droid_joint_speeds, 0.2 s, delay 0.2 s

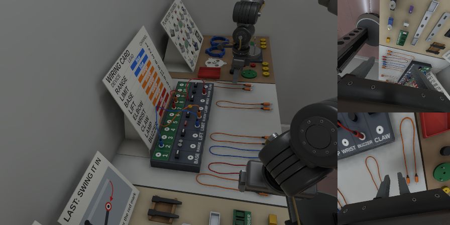R joints 106 40 -121 119 -65 -4 -11, 469 -285 86, 8 0 -100, -5 -100 0, 22. L joints 140 76 -126 123 -75 34 51, 379 392 244, 0 -42 -91, 100 0 0, 100. Torso joints 710. Base. Camera 469 762 739, 23 -75 -63, -97 -23 -8

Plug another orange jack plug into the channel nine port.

[-0.07, 0.00, -0.07, -0.32, -0.16, 0.65, -0.32, 0.80, 0.00, 0.00, 0.00, 0.00, 0.00, 0.00, -0.01, 0.09, 0.000, 0.000, 0.000, 0.00]
